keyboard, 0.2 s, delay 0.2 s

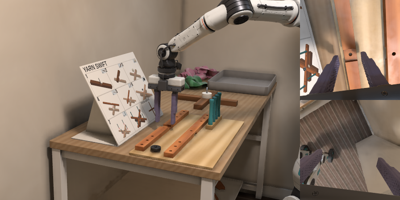R 953 126 2110, 0 100 0, 86 0 51, 128. L 67 462 1478, 0 100 1, 92 0 -39, 51. Base. Camera 512, 1 25 97, 100 -2 0

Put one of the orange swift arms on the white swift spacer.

L> d2 f15 w1
